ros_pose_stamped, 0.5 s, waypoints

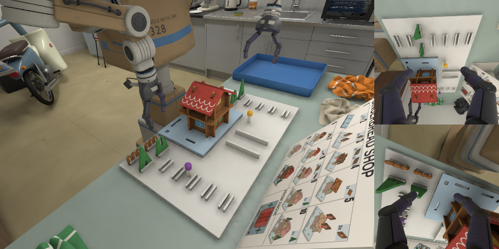R 281 -292 131, 1 7 -100, -32 94 7, 77, tips 0 -49 146, 0 44 147. L 452 140 231, 0 -34 -94, 100 0 -1, 100, tips 0 59 146, 0 -58 146. Base. Camera 736 -660 528, -52 60 -61, 78 62 -7
right_pose: {position: {x: 0.2806, y: -0.2917, z: 0.1313}, orientation: {x: -0.164, y: 0.986, z: 0.036, w: 0.010}}
right_gripper: {position: 0.0768}
right_thumb: {thumb_x: 0.0000, thumb_y: -0.0494, thumb_z: 0.1461}
right_index: {index_x: 0.0000, index_y: 0.0440, index_z: 0.1466}
left_pose: {position: {x: 0.4517, y: 0.1397, z: 0.2306}, orientation: {x: 0.695, y: 0.698, z: -0.125, w: 0.122}}
left_gripper: {position: 0.1002}
left_thumb: {thumb_x: 0.0000, thumb_y: 0.0588, thumb_z: 0.1464}
left_index: {index_x: 0.0000, index_y: -0.0580, index_z: 0.1463}
base: {forward: 0.0000, left: 0.0000, turn_left: 0.000}

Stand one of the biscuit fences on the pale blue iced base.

right_pose: {position: {x: 0.2771, y: -0.3452, z: 0.1156}, orientation: {x: -0.329, y: 0.942, z: 0.059, w: 0.033}}
right_gripper: {position: 0.0545}
right_thumb: {thumb_x: 0.0000, thumb_y: -0.0370, thumb_z: 0.1461}
right_index: {index_x: 0.0000, index_y: 0.0352, index_z: 0.1466}
left_pose: {position: {x: 0.4516, y: 0.1391, z: 0.2308}, orientation: {x: 0.695, y: 0.698, z: -0.125, w: 0.121}}
left_gripper: {position: 0.1000}
left_thumb: {thumb_x: 0.0000, thumb_y: 0.0590, thumb_z: 0.1464}
left_index: {index_x: 0.0000, index_y: -0.0583, index_z: 0.1467}
base: {forward: 0.0000, left: 0.0001, turn_left: 0.000}
